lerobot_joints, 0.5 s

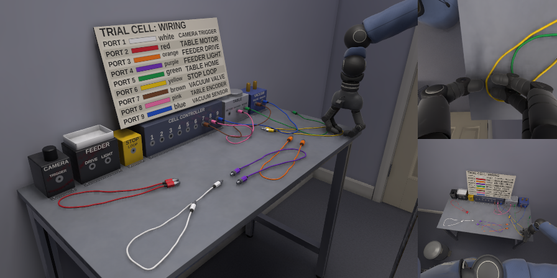R joints 90 110 -123 118 -60 -16 121, 272 -714 1, 0 -1 -100, 89 -45 0, 13, tips 0 -18 158, 15 17 159, -15 17 160. Torso joints 790. Camera 329 552 505, 33 -85 -41, -93 -36 0
{"j1.pos": 89.6, "j2.pos": 109.8, "j3.pos": -122.8, "j4.pos": 117.9, "j5.pos": -60.2, "j6.pos": -15.6, "j7.pos": 120.7, "grip.pos": 8, "thumb_x.pos": 0.0, "thumb_y.pos": -18.4, "thumb_z.pos": 157.9, "index_x.pos": 15.2, "index_y.pos": 16.6, "index_z.pos": 159.3, "middle_x.pos": -15.2, "middle_y.pos": 17.2, "middle_z.pos": 159.6, "t1.pos": 790.2}

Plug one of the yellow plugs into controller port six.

{"j1.pos": 89.5, "j2.pos": 109.7, "j3.pos": -122.9, "j4.pos": 117.6, "j5.pos": -60.1, "j6.pos": -15.5, "j7.pos": 120.0, "grip.pos": 1, "thumb_x.pos": 0.0, "thumb_y.pos": -12.3, "thumb_z.pos": 158.4, "index_x.pos": 15.2, "index_y.pos": 10.2, "index_z.pos": 159.8, "middle_x.pos": -15.2, "middle_y.pos": 10.3, "middle_z.pos": 160.1, "t1.pos": 789.9}
